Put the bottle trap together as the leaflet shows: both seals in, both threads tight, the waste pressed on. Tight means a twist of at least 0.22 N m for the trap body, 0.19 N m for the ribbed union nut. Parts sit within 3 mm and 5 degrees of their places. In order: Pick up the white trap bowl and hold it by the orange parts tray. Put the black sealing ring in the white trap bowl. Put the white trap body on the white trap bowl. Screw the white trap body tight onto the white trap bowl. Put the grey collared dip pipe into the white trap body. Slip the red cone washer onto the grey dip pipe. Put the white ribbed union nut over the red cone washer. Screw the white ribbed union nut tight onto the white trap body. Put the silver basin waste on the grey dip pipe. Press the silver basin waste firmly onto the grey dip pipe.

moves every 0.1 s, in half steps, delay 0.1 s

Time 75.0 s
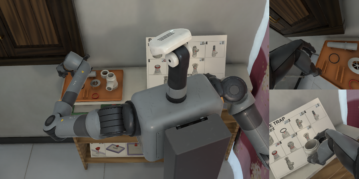C549 R563804518427547550556498583052t517514623i527582625m506583624r486542557e611767391 L396800535501600498578498437063t517493624i527414625m506413625r487460567e407758425

R379516499500470500500 L525588560502454501500t500491499i499507500m500507499r500500499
R378514501500470500500 L515576534502466501500t500505500i500499500m500499500r500500501
R375514501500472500500 L507554514502480501500
R375514501500472500500 L502530501
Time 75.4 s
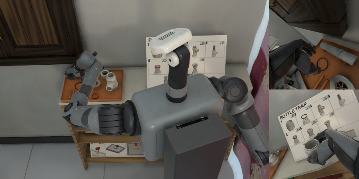C549 R533808517418547531535498594052t517514623i527582625m506583624r487542557e607778403 L401818546501600499593498463057t517489624i527416625m506416624r487460566e423764445

R374514500498472499500e458550559 L501510498502498501500
R374514503498474499500e446550560
R374512508500476500500e444546565 L500500500
R373510513500476500500e442542571
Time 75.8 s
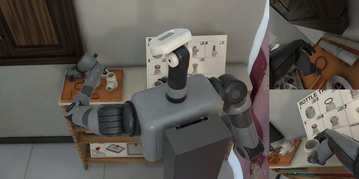C549 R509811517414548517518499598052t517514623i527582625m506583624r486542557e599786412 L401819546501600499593499464060t517492624i527415625m506415624r487460567e424764445

R374508516500478500500
R375508517501480498500
R376510515501482498500
R379514515500486500500
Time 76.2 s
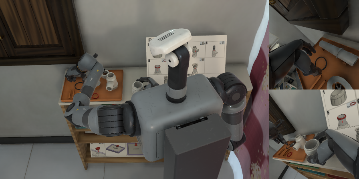C549 R479813520412548502501498600052t517514623i527582625m506583624r486542557e583795432 L401819546501600499593499464060t517492624i527415625m506415624r487460567e423764445

R388516514500488500500e424506558
R413514510500490500500
R441510505
R472506502
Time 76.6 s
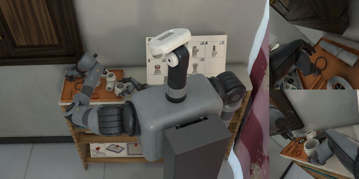C549 R461816522412548495494499600052t517514623i527582625m506583624r486542557e572795441 L401820546501600499593499464060t517492624i527415625m506415624r487460567e424764445

R492502501
R500500500500500500500
hold
L500502500
L500514500
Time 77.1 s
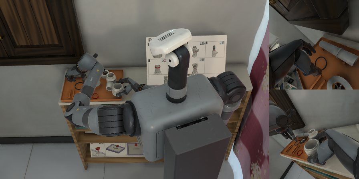C549 R459817522412548495494499600052t517514623i527582625m506583624r487542557e570795443 L401819546501600499593499464060t517492624i527415625m506415624r487460567e424764445

L500528500
L500534500
L500530500e505502504
L500524500
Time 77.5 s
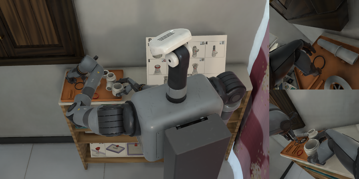C549 R459817522412548495494499600052t517514623i527582625m506583624r486542557e570795443 L401824546501600499593499464060t517492624i527415625m506415624r487460567e425765446

Rt505535491i499483498m500478494r500501500 L500514500
L502506501
L500502500
hold
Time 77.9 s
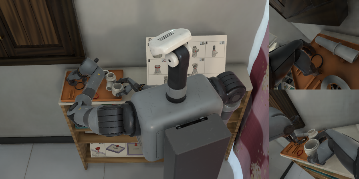C549 R459817522412548495494499600052t518514624i527582625m506583624r486543557e570795443 L401828546501600499593499464060t517492624i527415625m506415624r487460567e426765446

Lt500498500i500503500m500503500
Lt500492500i499508500m500508500
Lt500489500i499512500m500512500
Lt500489500i499512500m500512500
Lt500490500i499509500m500512500
